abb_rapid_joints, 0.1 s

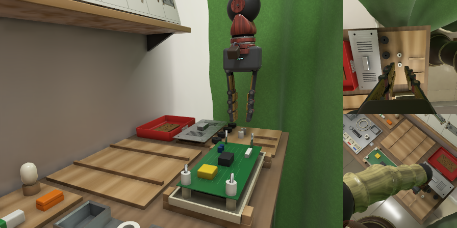R joints 45 16 38 94 1 34 83, 402 -369 899, -1 2 -100, -78 62 1, 27. Torso joints 255. Camera 705 248 1056, -16 -96 -22, -98 18 -3
MoveAbsJ [45.0,15.6,37.5,93.9,0.7,33.6,82.8], vmax, fine, tool0;
g_MoveTo 27.4;
Set_torso [255.0];

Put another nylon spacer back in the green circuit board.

MoveAbsJ [45.0,17.0,38.5,93.4,-0.1,31.4,83.4], vmax, fine, tool0;
